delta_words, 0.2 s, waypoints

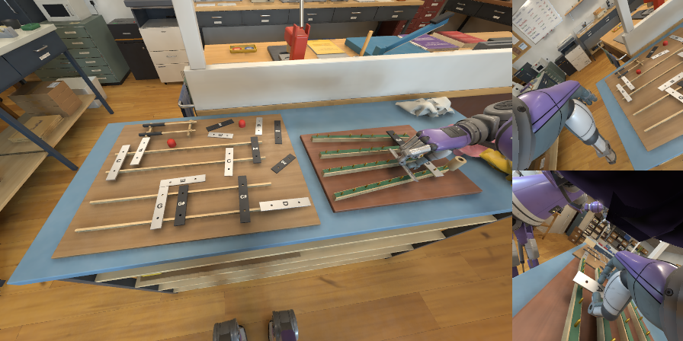R 392 357 295, -48 88 -6, -87 -48 -11, 10, tips 17 29 107, 18 64 108, 7 44 64, -10 42 57. L -475 148 115, 0 100 0, 14 0 -99, 96, tips 15 12 123, 21 -106 124, 4 -106 125, -13 -107 122. Base. Head -8 52. Camera 411, 0 79 62, 100 0 0

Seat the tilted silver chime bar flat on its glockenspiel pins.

R left 1 tipright 4 close 10t500506497i501492496m500501499r499501500 L right 0 B500500500
